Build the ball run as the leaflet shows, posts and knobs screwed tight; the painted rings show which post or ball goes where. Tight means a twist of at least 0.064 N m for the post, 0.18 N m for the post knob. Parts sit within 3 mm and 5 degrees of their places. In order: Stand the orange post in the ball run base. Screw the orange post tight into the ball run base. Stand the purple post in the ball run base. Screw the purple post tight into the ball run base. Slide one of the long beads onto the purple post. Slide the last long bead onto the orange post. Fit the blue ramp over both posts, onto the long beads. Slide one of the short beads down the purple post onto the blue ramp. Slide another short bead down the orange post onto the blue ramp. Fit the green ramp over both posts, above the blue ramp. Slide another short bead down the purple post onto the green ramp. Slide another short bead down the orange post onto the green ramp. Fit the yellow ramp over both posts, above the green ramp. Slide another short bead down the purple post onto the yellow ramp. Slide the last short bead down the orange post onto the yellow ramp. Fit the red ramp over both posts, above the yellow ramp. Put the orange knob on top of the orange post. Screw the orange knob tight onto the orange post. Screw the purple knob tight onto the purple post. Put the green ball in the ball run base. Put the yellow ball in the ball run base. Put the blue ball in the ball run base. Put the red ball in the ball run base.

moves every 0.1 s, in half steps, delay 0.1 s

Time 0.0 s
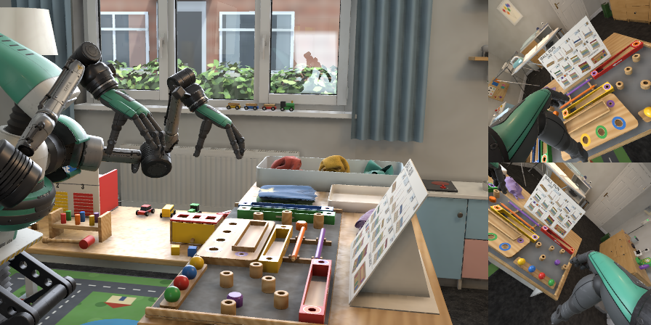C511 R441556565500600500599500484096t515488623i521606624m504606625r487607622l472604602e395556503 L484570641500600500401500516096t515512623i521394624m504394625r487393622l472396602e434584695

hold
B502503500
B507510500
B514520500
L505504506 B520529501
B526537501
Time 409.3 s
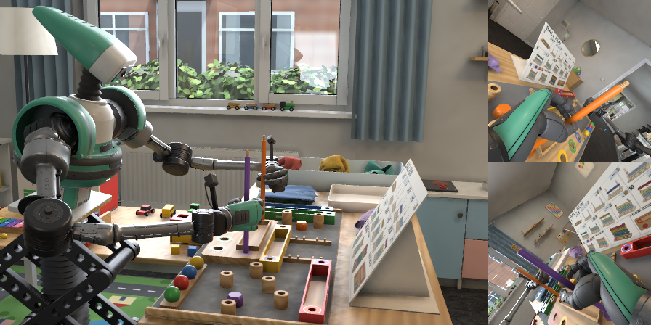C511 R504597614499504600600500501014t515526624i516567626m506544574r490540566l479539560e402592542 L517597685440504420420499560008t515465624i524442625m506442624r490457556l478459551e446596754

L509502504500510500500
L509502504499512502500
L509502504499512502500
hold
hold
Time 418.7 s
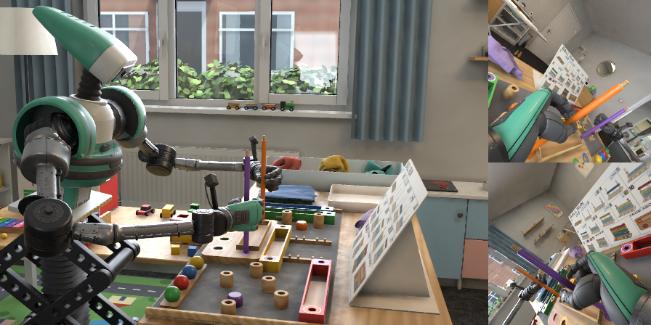C511 R504597615499504600600500501014t515526624i516567626m506544574r490540566l479539560e402592542 L517597685467504406406501533007t515465624i524442626m506442625r490458556l478459551e431599763

L508502503500510500500
L506502505500510500500
L506504505500510500500
L506504505500510500500
L506504505500510500500
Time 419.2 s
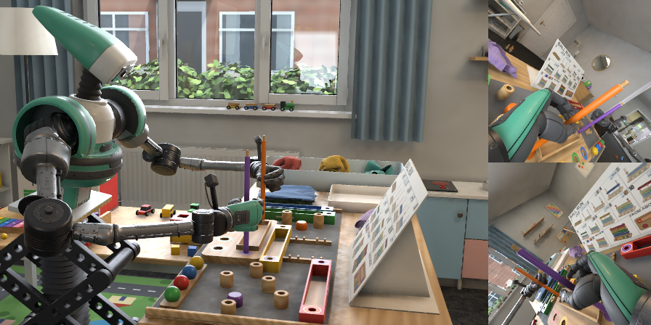C511 R504597614499504600600500501014t515526624i516567626m506544574r490540566l479539560e402592542 L518597685459504409409501542008t515465624i524443625m506442625r490458556l478459551e435598761

L506504505502508501500
hold
L505504506500504500500
hold
L506504505500504500500
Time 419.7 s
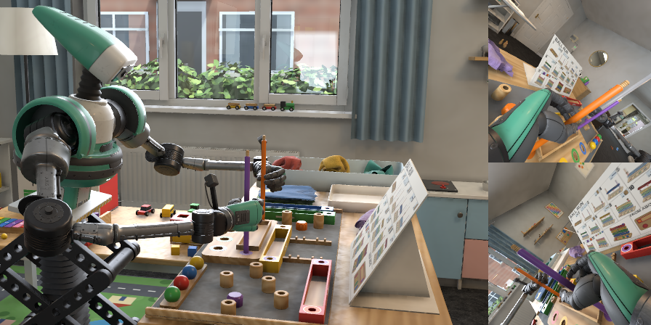C511 R504597614499504600600500501014t515526624i516567626m506544574r490540566l479539560e402592542 L518597685453504412412501547008t515465624i524443625m506442624r490458556l478459551e438598759

L506504505500504500500
L506504505499506502500
L506504505499508502500
L506502505500510500500
L506502505500510500500
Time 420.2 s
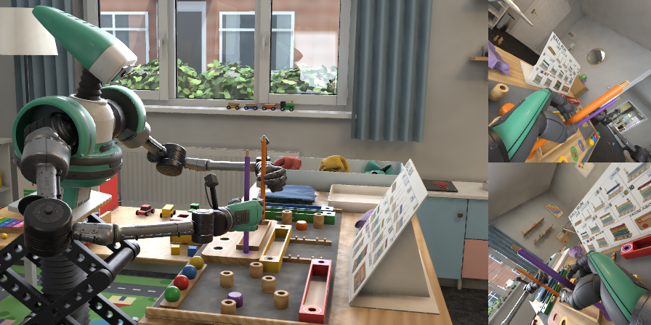C511 R504597615499504600600500501014t515526624i516567626m506544574r490540566l479539560e402592542 L518597685449504414414500551008t515465624i524443625m506443624r490458556l478459551e440598757

L506502505500508500500
L505504506500506500500
L505504506500504500500
L505502506500504500500
L505502506500504500500
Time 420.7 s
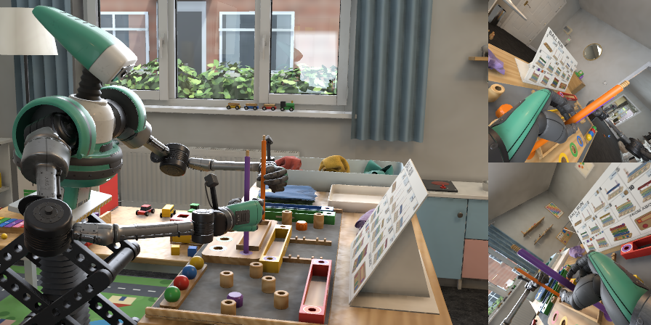C511 R504597614499504600600500501014t515526624i516567626m506544574r490540566l479539560e402592542 L518597685444504417417501556008t515465624i524443625m506443624r490458556l478459551e444597755

L505504506500504500500
L506504505499506502500
L506504505499508502500
L506504505500510500500t502475490m499509496r499499499
L506504505500510500500
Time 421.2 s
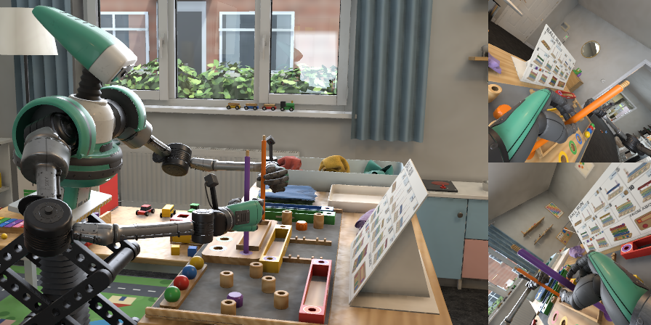C511 R504597614499504600600500501014t515526624i516567626m506544574r490540566l479539560e402592542 L518597685440504420420501560008t515465624i524443625m506443624r490458556l478459551e447597753

L508504506500510500500
L508504506500510500500
L508502506500510500500
L508502506500510500500
L509504504500510500500
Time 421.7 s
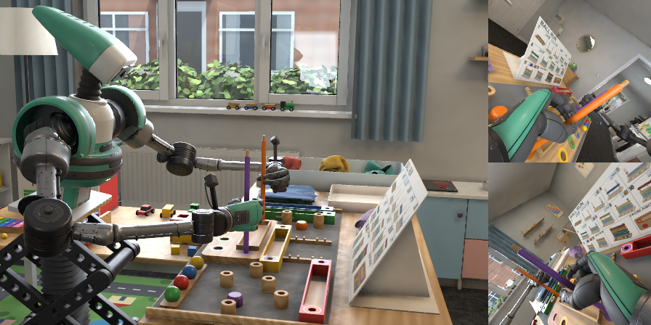C511 R504597614499504600600500501014t515526624i516567626m506544574r490540566l479539560e402592542 L518597685433504426426501567007t514465624i523443625m506442624r490457556l478458551e451595749

L509504504500510500500
hold
hold
hold
hold
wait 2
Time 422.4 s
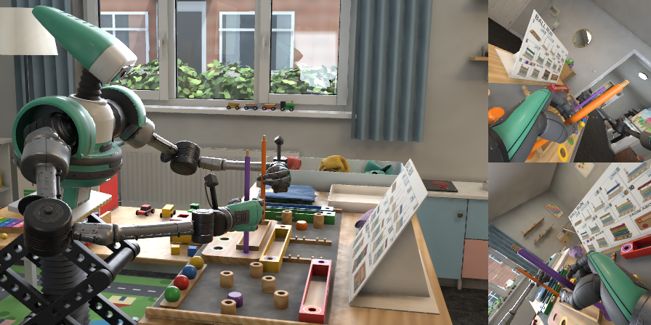C511 R504597614499504600600500501014t515526624i516567626m506544574r490540566l479539560e402592542 L518597685429504429429501571007t514465624i523443625m506443624r490457556l478458551e453594747

hold
hold
hold
hold
Lt501475490
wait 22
L505504504
hold
hold
hold
Lt501478491i498511496m500508497
Lt500490497i499505499m500503499
Lt500501500i500499500m500499500
Lt500501500
Lt500501500i500499500m500499500
Lt500501500i500498500m500498500
